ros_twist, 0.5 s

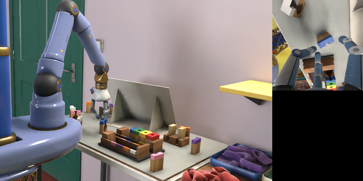R 403 54 108, 4 1 -100, 77 -64 2, 47, tips 0 -12 146, 62 35 147, -10 6 147. Base. Camera -635 -1109 574, 73 65 -20, 68 -74 6

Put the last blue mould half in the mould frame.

twist: {linear: {x: 0.002, y: 0.004, z: -0.042}, angular: {x: 0.01, y: 0.01, z: 0.02}}
gripper: {position: 0.048}
thumb: {thumb_x: 0.000, thumb_y: 0.000, thumb_z: 0.000}
index: {index_x: 0.000, index_y: 0.000, index_z: 0.000}
middle: {middle_x: 0.000, middle_y: 0.000, middle_z: 0.000}
cmd_vel: {linear: {x: 0.000, y: 0.000}, angular: {z: 0.000}}
